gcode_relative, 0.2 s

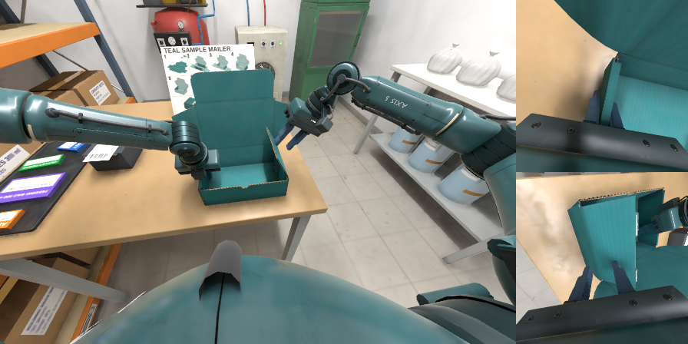R 504 -151 127, 12 51 -85, -4 86 51, 36. L 510 95 23, 37 -1 -93, -1 -100 0, 9. Base. Camera 109 -12 433, 68 -11 -72, -15 -99 0

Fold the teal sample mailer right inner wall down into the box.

T1 G91 G1 X0.6 Y7.4 Z-7.0 A-6.5 B-2.9 C-1.1 S52.2
T2 G91 G1 X0.0 Y0.0 Z0.0 A0.0 B0.0 C0.0 S0.5
